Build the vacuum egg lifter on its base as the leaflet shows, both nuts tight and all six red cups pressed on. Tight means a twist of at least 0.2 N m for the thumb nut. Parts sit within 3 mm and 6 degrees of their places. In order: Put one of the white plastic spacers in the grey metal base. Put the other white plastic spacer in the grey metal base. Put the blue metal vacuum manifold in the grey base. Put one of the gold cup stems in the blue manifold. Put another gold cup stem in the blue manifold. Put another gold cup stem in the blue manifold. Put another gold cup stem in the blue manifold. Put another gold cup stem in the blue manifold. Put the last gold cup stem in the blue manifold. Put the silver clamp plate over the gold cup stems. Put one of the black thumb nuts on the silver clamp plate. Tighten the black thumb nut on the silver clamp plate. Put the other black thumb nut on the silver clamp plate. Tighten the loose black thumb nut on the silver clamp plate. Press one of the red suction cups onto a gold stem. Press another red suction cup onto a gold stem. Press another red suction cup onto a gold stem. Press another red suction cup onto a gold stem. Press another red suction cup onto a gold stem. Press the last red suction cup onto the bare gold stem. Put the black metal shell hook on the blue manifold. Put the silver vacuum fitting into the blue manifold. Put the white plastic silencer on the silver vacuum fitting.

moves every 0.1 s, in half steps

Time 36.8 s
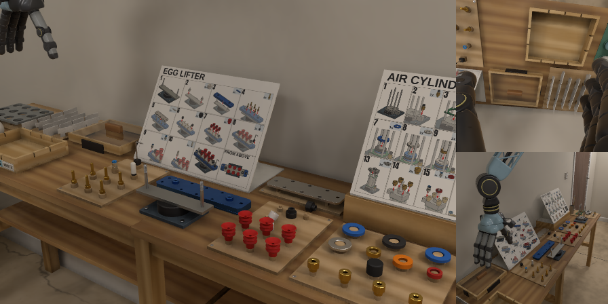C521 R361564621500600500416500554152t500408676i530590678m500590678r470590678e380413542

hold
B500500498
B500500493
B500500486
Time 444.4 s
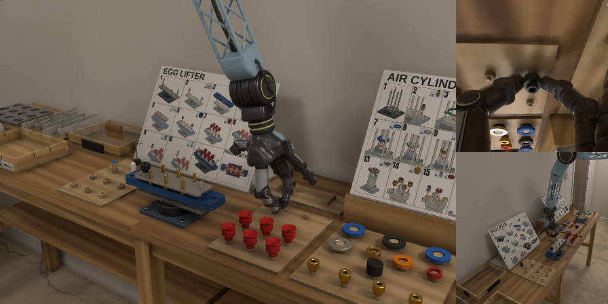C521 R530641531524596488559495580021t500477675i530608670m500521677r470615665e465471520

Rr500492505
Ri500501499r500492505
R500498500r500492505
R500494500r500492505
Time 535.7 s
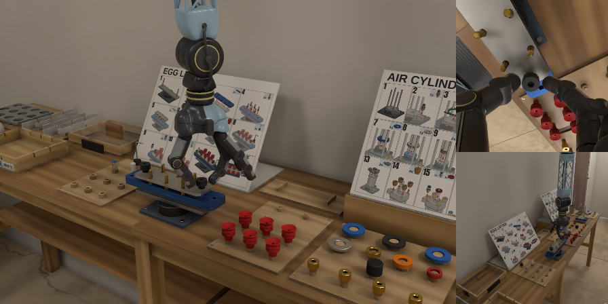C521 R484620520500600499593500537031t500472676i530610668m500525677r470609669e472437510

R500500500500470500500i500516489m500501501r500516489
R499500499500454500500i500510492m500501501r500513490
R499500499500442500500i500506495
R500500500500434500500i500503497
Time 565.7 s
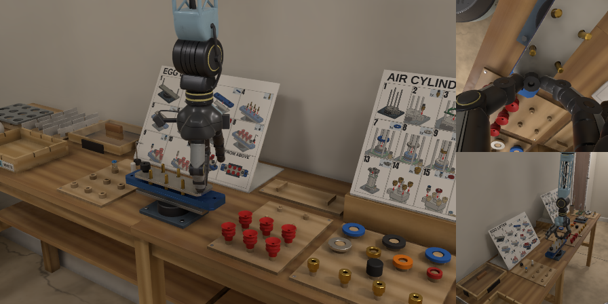C521 R484621520500600500514500599019t500477676i530613665m500519678r470614665e474437509

R500498500500542500500i500492505r500492505
R500498500500548500500i500492505r500492505
R500498500500550500500i500492504r500492505
R500498500500548500500i500492504r500492504
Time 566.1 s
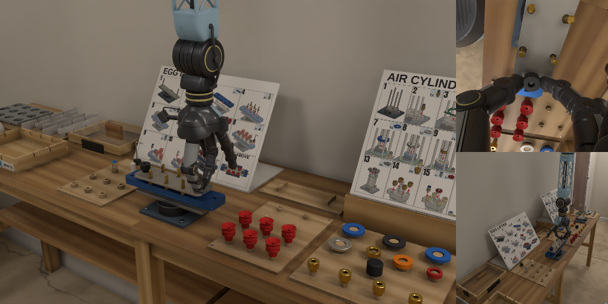C521 R484621520500600500546500589019t500477676i530603672m500519678r470604672e473437509

R500498500500548500500i500493504r500495503
R499498501500550500500
R499498501500550500500i500496502r500497501
R499496499500548500500r500499500
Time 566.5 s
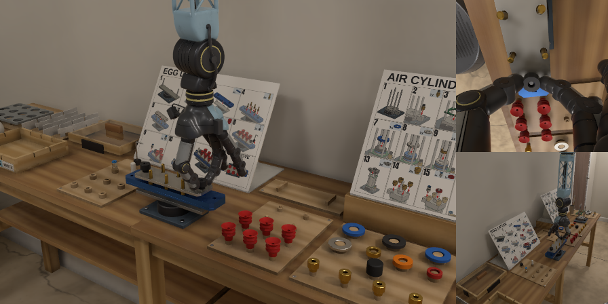C521 R484621520500600499575500566019t500477676i530596675m500519678r470599675e473437509

R499496499500544500500i500498501r500499500
R499498501500538500500r500497501
R499498501500530500500
R499496501501524501500
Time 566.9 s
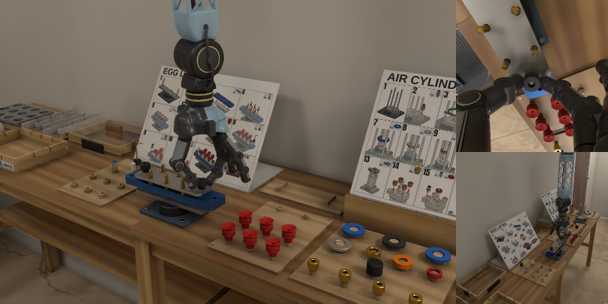C521 R484621520500600499591500542019t500477676i530595676m500519678r470596676e472437510

R499496501501516501500
R499496501500508500500
hold
hold
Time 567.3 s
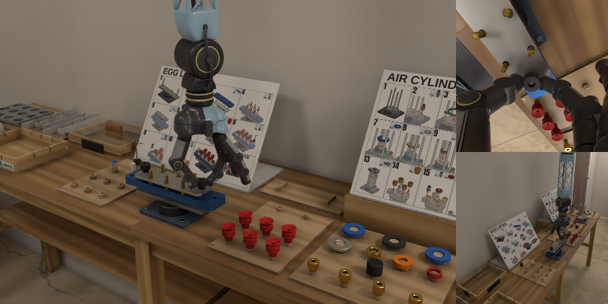C521 R484621520500600500594500534019t500477676i530595676m500519678r470595676e472437510

R500500500500500500500
hold
hold
hold
